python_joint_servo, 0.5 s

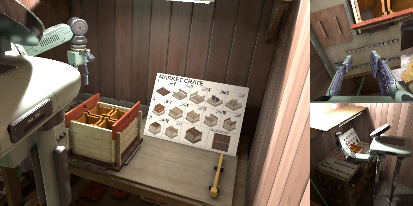R joints -61 114 63 97 62 111 66, 658 47 241, 1 0 -100, -92 39 0, 49. Torso joints 602. Base. Camera -379 -470 663, 90 15 -41, 19 -98 6
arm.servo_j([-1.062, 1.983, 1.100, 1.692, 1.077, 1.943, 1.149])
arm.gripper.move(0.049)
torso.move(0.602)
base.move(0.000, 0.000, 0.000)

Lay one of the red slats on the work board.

arm.servo_j([-1.082, 1.963, 1.037, 1.794, 1.035, 1.953, 1.387])
arm.gripper.move(0.045)
